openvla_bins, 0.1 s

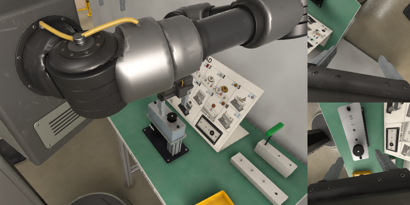R 67 16 723, 1 74 68, 84 -37 39, 83. L -178 -412 884, 0 73 68, -83 -37 41, 110. Base. Camera 1554, 0 -73 -68

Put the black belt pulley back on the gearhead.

129 117 119 128 128 128 255 128 128 128 128 128 128 255 128 128 128
